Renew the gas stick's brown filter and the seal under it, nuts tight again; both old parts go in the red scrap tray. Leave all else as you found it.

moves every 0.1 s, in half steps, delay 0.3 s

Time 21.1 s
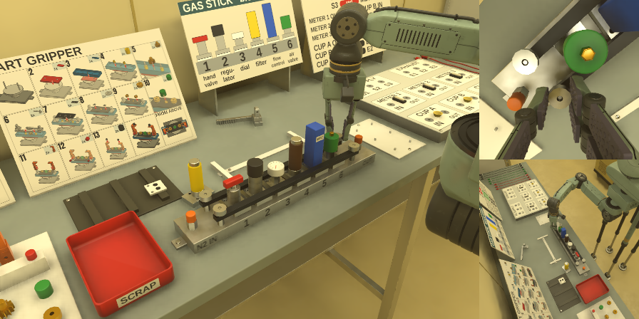C533 R552612447500600500400500502022e632562408

R498500499500384500500e501496498
R498500499500382500500e499506502
R498500499499382502500e501494498
R498500499499382502500e500500500
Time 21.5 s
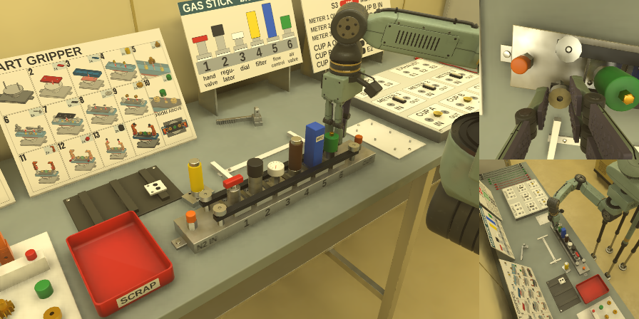C533 R552612447500600500428500431022e632566410

R498500499500382500500e499506502
R498500499500382500500e498494499
R499500497500380500500e499506502
R499500497500384500500e500500500
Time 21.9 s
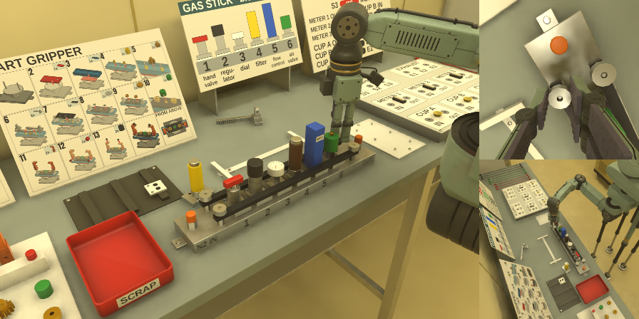C533 R552612447500600500519500402022e632566410

R501500498498382499500e501492498
R501502498500382500500e499508502
R501502498500384500500e500502500
R500502500498386499500e498492499
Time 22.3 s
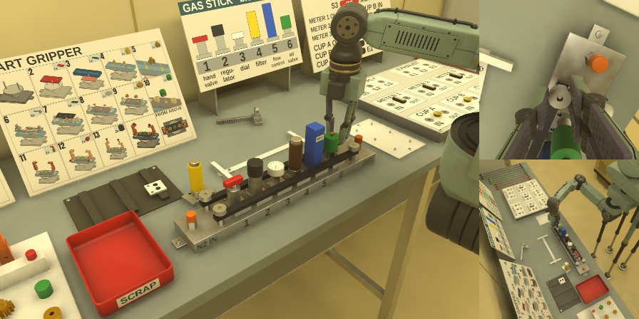C533 R551612447500600500589500454022e632566410

R500502500500382500500
R500502500500400500510e497524508
R500502500500480500506
R500502500500570500500e502482494
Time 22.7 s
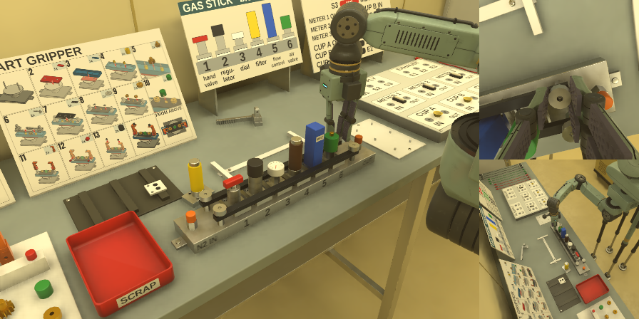C533 R551612447500600500592500540022e632566410

R502500501500610500500e501466490
R502498501500616500500
R500498500500618500500e500466489
R500500500500616500500e498460489
